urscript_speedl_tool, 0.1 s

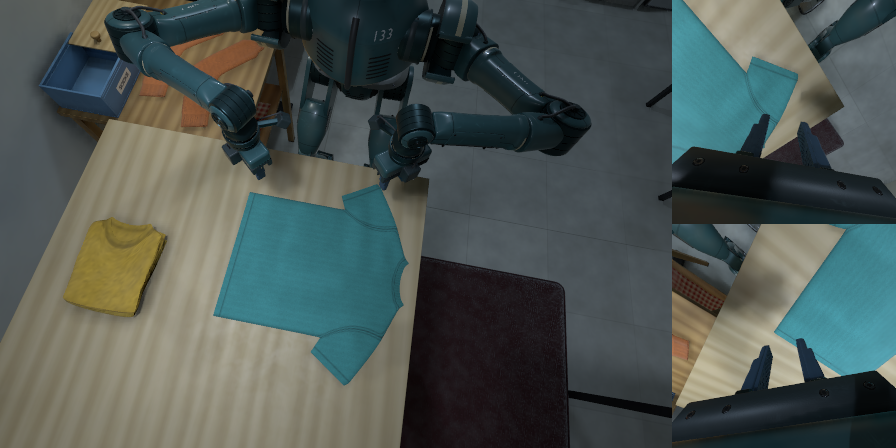R -157 720 389, 0 100 0, 61 0 -79, 35. L 160 730 368, 0 100 0, 88 0 47, 40. Base. Camera 884, 4 94 33, 100 -4 0

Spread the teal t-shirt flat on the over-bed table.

speedl(in_tool([-0.031, -0.005, 0.081, 0.02, 0.01, 0.65]), a=5) # right
rq_move(175) # right
speedl(in_tool([0.040, -0.021, 0.071, 0.00, 0.00, -0.69]), a=5) # left
rq_move(162) # left
set_base([0.000, 0.000, 0.00])
